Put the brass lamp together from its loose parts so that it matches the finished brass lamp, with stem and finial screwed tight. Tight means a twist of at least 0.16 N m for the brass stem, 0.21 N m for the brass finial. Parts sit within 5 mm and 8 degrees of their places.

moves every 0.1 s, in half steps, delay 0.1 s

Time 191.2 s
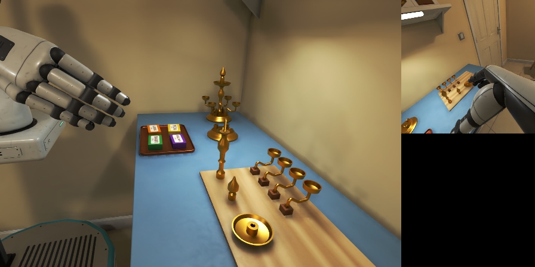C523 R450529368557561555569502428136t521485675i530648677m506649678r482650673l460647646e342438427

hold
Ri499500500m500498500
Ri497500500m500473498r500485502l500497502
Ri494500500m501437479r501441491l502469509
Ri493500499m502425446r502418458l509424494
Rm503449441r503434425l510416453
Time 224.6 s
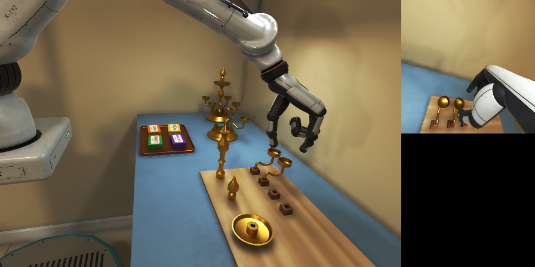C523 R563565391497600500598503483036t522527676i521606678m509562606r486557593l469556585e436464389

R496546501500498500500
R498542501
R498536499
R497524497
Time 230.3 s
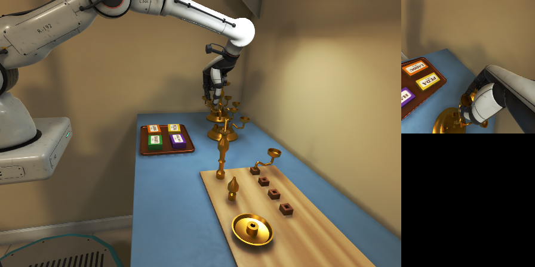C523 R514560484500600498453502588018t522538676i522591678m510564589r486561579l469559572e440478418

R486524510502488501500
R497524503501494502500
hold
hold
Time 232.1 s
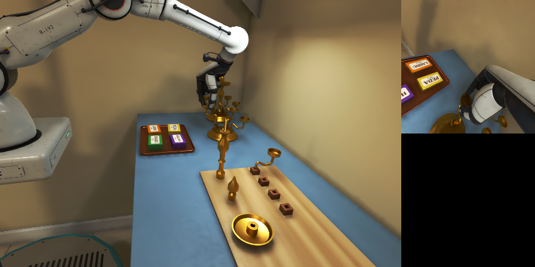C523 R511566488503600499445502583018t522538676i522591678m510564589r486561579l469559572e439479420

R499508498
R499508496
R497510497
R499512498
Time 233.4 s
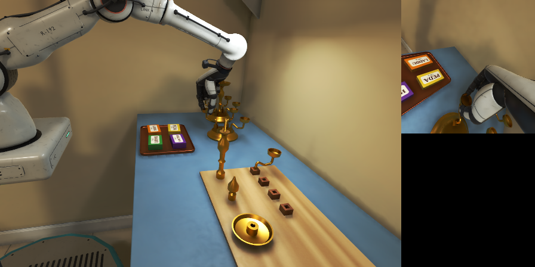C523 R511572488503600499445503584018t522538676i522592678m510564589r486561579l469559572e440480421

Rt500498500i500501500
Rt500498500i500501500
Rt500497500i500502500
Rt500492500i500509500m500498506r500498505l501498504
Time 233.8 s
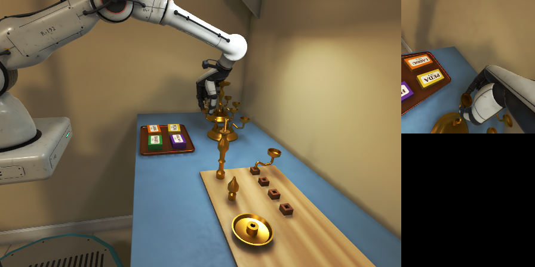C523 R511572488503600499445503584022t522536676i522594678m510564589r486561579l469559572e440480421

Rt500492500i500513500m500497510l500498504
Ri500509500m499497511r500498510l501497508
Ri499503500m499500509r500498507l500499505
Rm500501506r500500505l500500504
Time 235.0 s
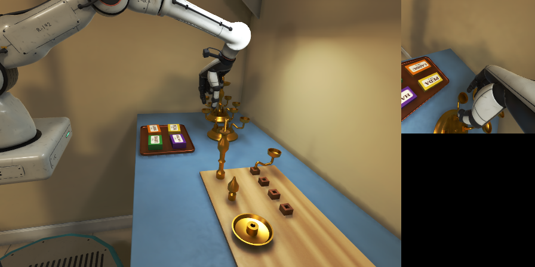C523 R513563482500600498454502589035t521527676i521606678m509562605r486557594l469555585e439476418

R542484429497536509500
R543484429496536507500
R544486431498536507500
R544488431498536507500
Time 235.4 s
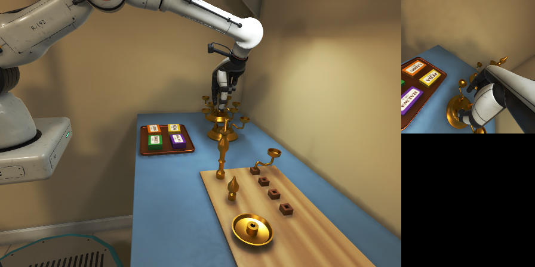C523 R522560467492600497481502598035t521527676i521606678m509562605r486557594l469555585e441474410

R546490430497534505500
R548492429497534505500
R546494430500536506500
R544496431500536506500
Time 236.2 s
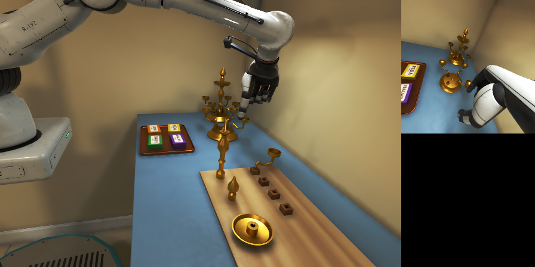C523 R541557437480598503534504594035t521527676i521606678m509562605r486557594l469555585e445476395

R545500426501536504500
R542502425503536503500
R541504421504536505500
R541504421504536505500
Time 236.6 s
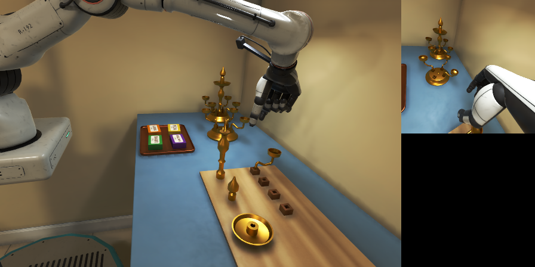C523 R550558421477597512559504581035t521527676i521606678m509562605r486557594l469555585e447479387

R542504425506534505500
R539504434505532503500
R531512443505528503500
R518518463504520501500
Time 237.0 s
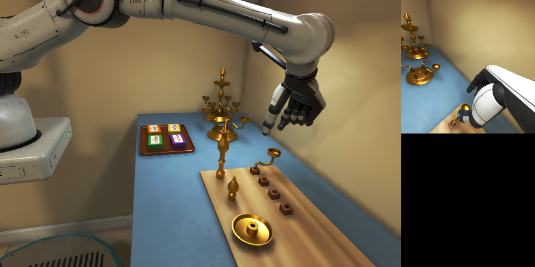C523 R559559406477595522577504564035t521527676i521606678m509562605r486557594l469555585e450484379

R506530486502510499500
R500528500
R497514503
hold
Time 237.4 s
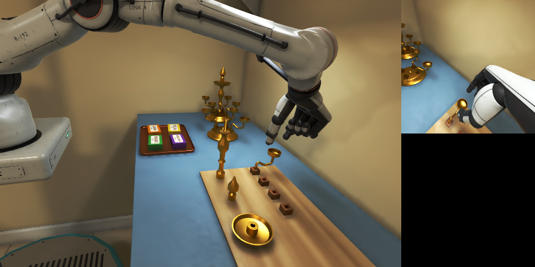C523 R560565403478594525581503558035t521527676i521606678m509562605r486557594l469555585e450486377

hold
R498498501
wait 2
R497498503
hold
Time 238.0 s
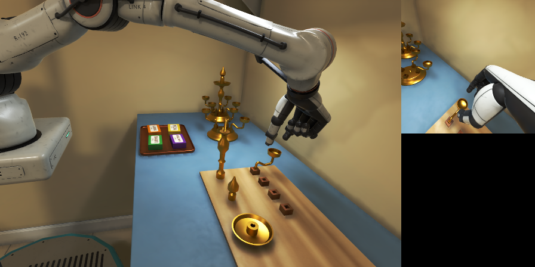C523 R560565403478594525581503558035t521527676i521606678m509562605r486557594l469555585e450486377

hold
hold
R498516501
R499534502
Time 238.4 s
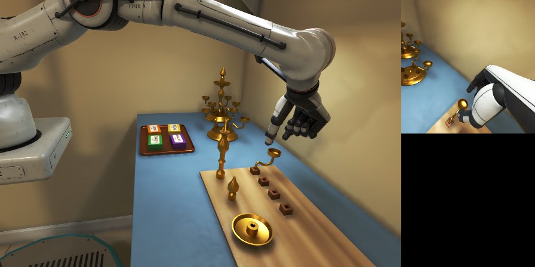C523 R560565403479594525581503558035t521527676i521606678m509562605r486557594l469555585e450485377

R497544503
R495542504
R495534504
R497522503500500500500
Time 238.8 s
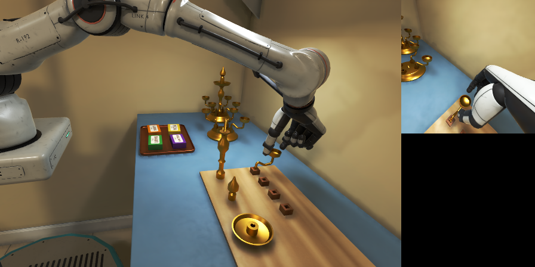C523 R560575404478594525581503558035t521527676i521606678m509562605r486557594l469555585e451488377

R498510501
hold
hold
hold
Rt500505500i500495500
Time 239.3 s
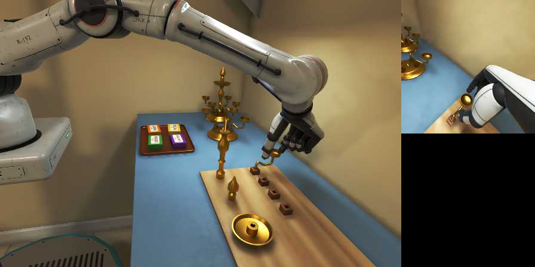C523 R560577404478594525581504558035t521527676i521606678m509562605r486557594l469555585e452489377

hold
Ri500495500
Rt500503500i500495500
Rt500503500i500495500
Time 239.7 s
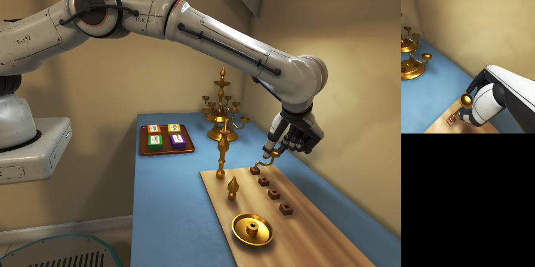C523 R560577404478594525581504558027t521532676i521600678m509561605r486557594l469555585e452489377

Rt500503500i500495500
Rt500503500i500494500
Rt500503500i500494500
Rt500504500i500494500
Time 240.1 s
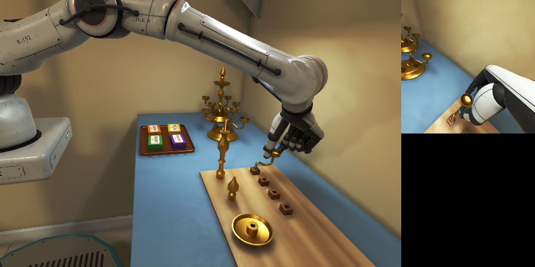C523 R560577404478594525581504558021t521536676i522595678m509562605r486557594l469555585e452489377

Rt500504500i500499499
Rt501500500i500497499
Rt501507498i501489497m500500498r500501498l501501498
Rt501516496i502481495m500499495r500500496l501501496
Rt501522494i503477493r500500496
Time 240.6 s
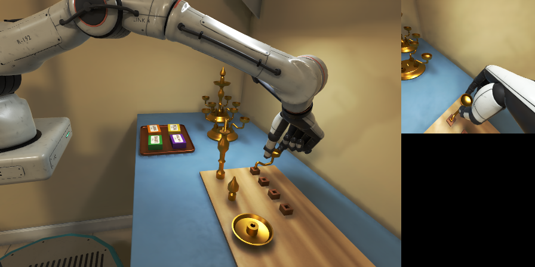C523 R560577404478594525581504558018t522538676i522591678m509562604r486557593l470556583e452489377

R498488499m500500495r500500496l501501496
R498472499t502522494m500500495r500500496l501501497
R498458501m500500496r500500496l500501497
R499454502m500500496r499501496l500501497
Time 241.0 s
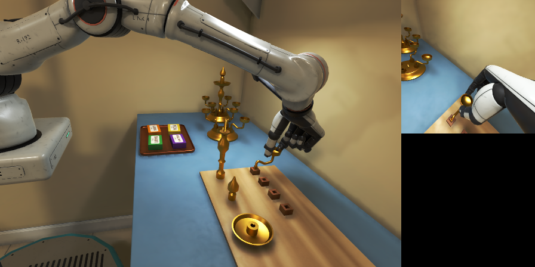C523 R560575404478594525581503558017t521538676i522590678m509561598r486557588l470557579e452488377

R502456508497504503500m500500496r499501496l500501497
R505458517496512507500m500500496r500501496l500501497
R510462526495522512500m500501496r500501497l500501497
R514464531493528512500
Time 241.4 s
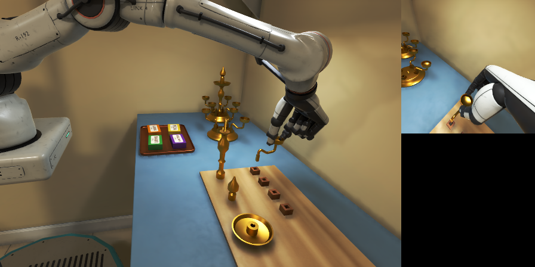C523 R561565406476594525585508553016t521538676i522590678m509562592r486558582l469559574e450485380

R517466535493532512500m500502498r499502498l500501498
R515466537493534511500
R511466538492534509500
R510462541493534506500r500502499
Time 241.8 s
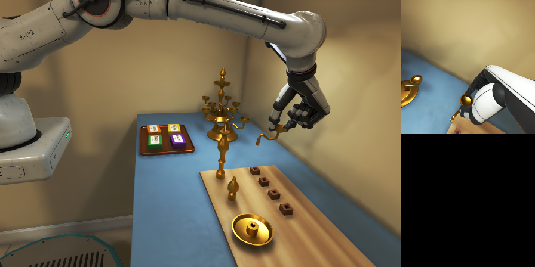C523 R564559413473593527593517532017t521538676i522590678m510564590r486560580l469560572e450484384

R508460541492534507500
R504460547492534507500
R500468548491534505500
R497474547491534505500
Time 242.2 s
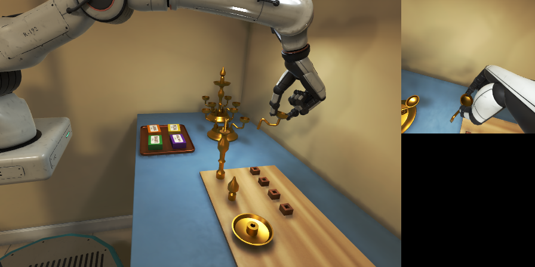C523 R567550425476593529597525502018t521538676i522590678m510564589r486561579l469560572e448480394

R494478543491534505500
R491482540493534504500
R487486539492534502500
R485488542492536502500
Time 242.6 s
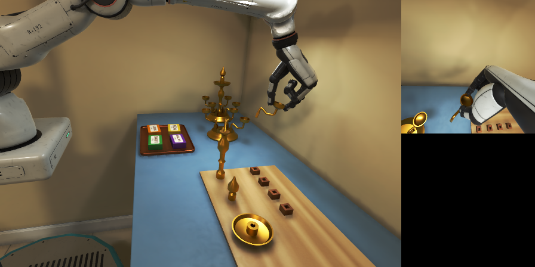C523 R567546433480593530594527479018t521538676i522590678m510564589r486561579l469560572e446478399

R483490542492536502500
R482494539494536502500
R477498534494534502500
R470500532492534502500
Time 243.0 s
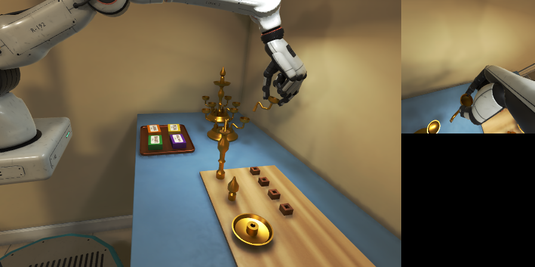C523 R564544444489594531582526449017t521538676i522590678m510564589r486561579l469560572e443476408

R464504532492534502500
R461504530492534500500
R456508528492536500500
R449510526492536500500
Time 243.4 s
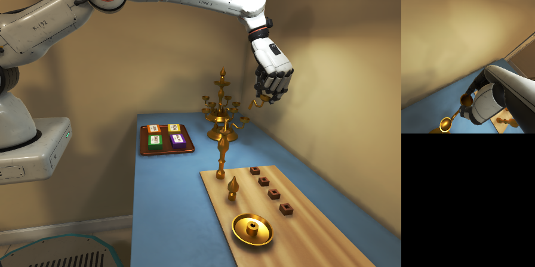C523 R558545451497596528565523428017t521538676i522590678m510564589r486561579l469560572e438474415

R449512524491534498500
R450512521489534499500
R447514520491534498500
R443518519491534497500
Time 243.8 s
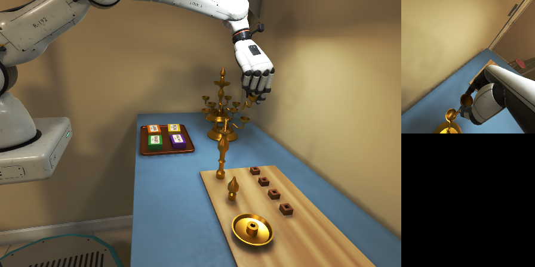C523 R549548456507597522544517412018t521538676i522590678m510564589r486561579l469560572e434471421

R438518516491534497500
R436520515493534496500
R434522511492536494500
R434526511492534494500
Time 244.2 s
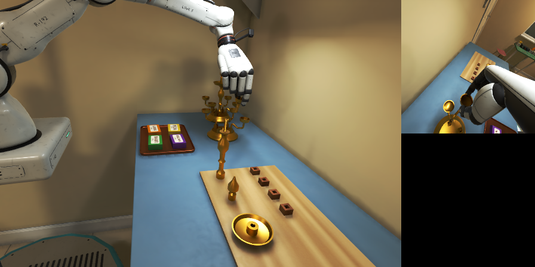C523 R539551460516598515523511403018t521538676i522590678m510564589r486561579l469560572e430470425

R432528510492534494500
R431528506491534492500
R434528501491532490500
R439528497491528490500
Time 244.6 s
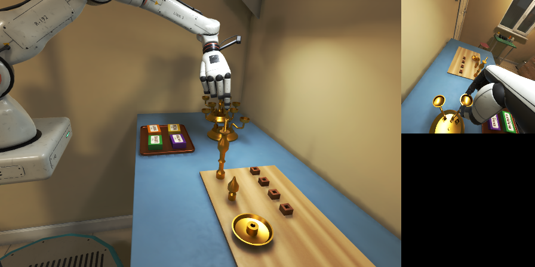C523 R526557462526597504498504400018t521538676i522590678m510564589r486561579l469560572e426469429

R455528495494520493500
R474530495498512499500
R488524495
R495512497499502502500
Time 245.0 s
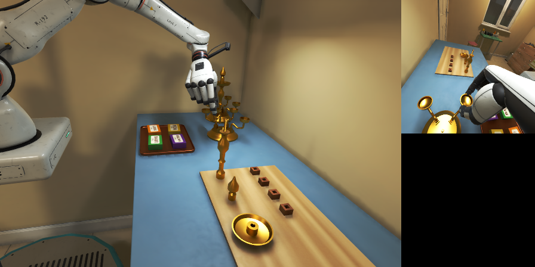C523 R517563461532595495482501402018t521538676i522590678m510564589r486561579l469560572e423469432

hold
hold
hold
hold
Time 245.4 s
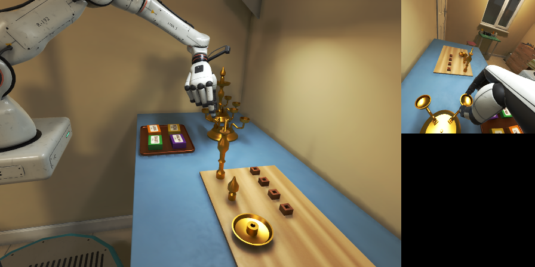C523 R517565461531595494482500402018t521538676i522590678m510564589r486561579l469560572e424470433

hold
R498498494
hold
hold
hold
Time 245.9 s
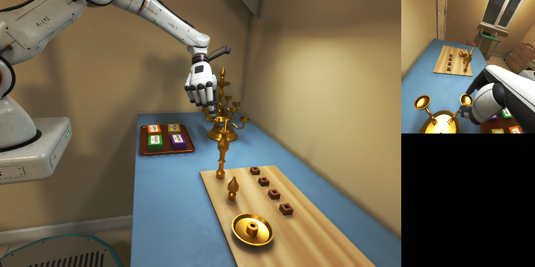C523 R517565461531595494482500402018t521538676i522590678m510564589r486561579l469560572e424470433

R499498496
R500502494501502498500
R500504492t501522494i503480494m500500499
R498506492501502498500
R498506494
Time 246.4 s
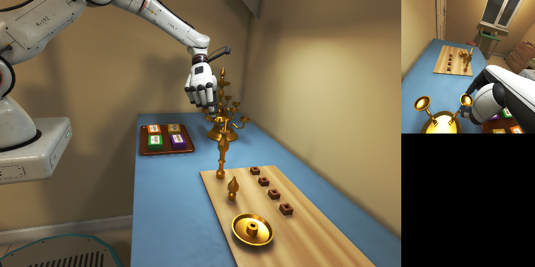C523 R517566460532595494481500402017t521538676i522590678m510564589r486561579l469560572e424470433

R499506496
R499506496
R499508496
R499508498
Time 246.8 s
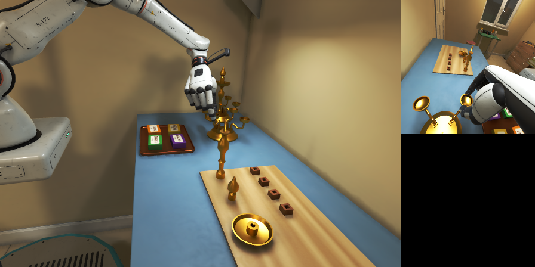C523 R517568459532594494480501402017t520539676i521591678m510564589r486561579l469560572e424470433

R499508498
R499508498
R499508496
R499508498
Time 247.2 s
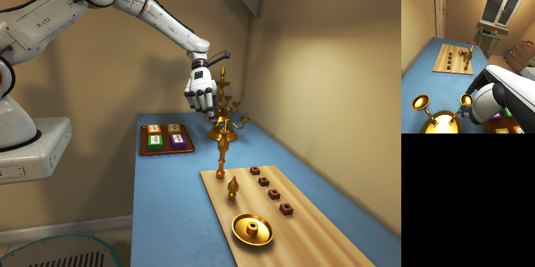C523 R517571460532594494480501402017t520539676i521591678m510564589r486561579l469560572e425471433

R498506499
R498504499
hold
hold
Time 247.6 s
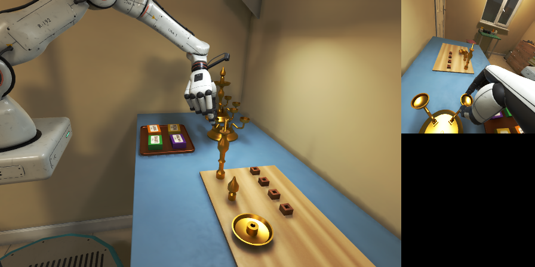C523 R517572460532594494480501402017t520539676i521591678m510564589r486561579l469560572e425471433

R499500498t502511498i502489498
Rt500499500i500499500
Ri500501500
Rt500498500
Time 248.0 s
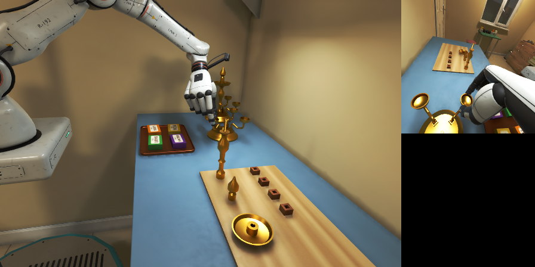C523 R517572460532594494480501402020t520538676i521594678m510564589r486561579l469560572e425471433

Rt500498500i500501499
Rt500497500i500502499
Rt500492500i500510499m500499506r500498505l501498505
Rt500491500i500512500m500499508l500498505
Rt501494501m499501510r500497509l501497508
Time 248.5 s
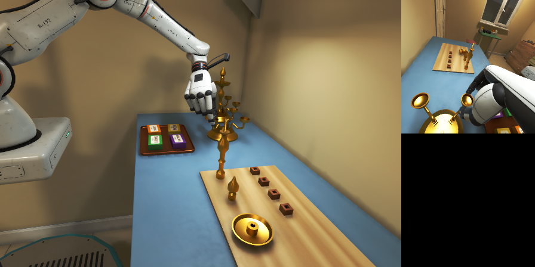C523 R517572460532594494480501402026t520534676i521598677m510563590r486560581l469559573e425472433

Ri500503501m499500509r500499506l500500505
Rm500499507r500501505l500500504
Rm500500503r500500503l500500502
R497486497m500500502r500500503l501500502
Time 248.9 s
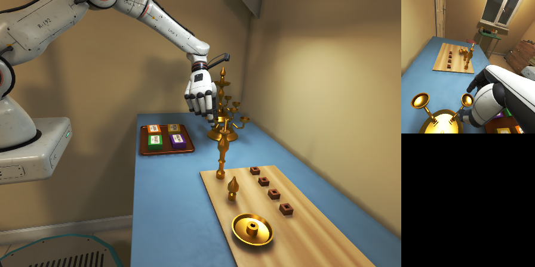C523 R517572460532594494480501402036t521527677i521606678m509562603r486559590l469557581e425472433

R493466498m500500502r500499502l501499502
R493452490501500502500r500499502
R496450472500498506500
R502454445501498510500l501499501
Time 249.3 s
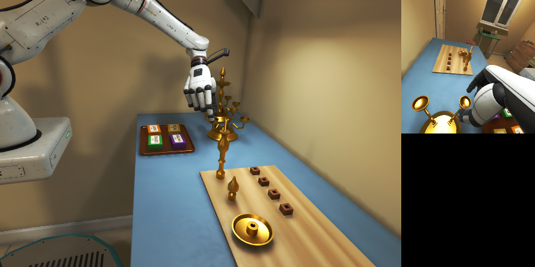C523 R516566459532595494480501402036t521527677i521606678m509562605r486558593l470556584e423469432

R505454419500496513500
R508452408500496515500
R507450406500498513500
R508454408498498513500
